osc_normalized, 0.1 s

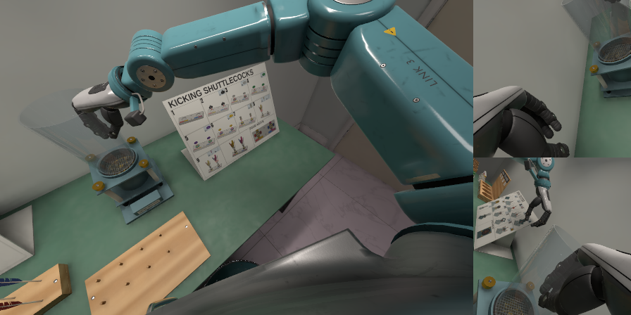R 509 172 270, 11 31 -94, 36 87 33, 0, tips 15 40 124, 22 53 125, 4 53 126. L 493 509 252, 0 0 -100, -90 43 0, 19, tips 15 -30 125, 21 -64 126, 4 -64 125. Base. Head -19 53. Camera 156 -24 530, 57 -20 -80, -33 -95 0

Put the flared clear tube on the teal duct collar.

[0.001, 0.000, -0.009, 0.000, 0.000, 0.000, 1.00, 0.000, 0.000, 0.000, 0.000, 0.000, 0.000, 0.000, 0.000, 0.000, 0.000, 0.000, 0.000, 0.000, 0.000, 0.000, 0.59, 0.000, 0.000, 0.000, 0.000, 0.000, 0.000, 0.000, 0.000, 0.000, 0.000, 0.000, 0.000, 0.000, 0.000]
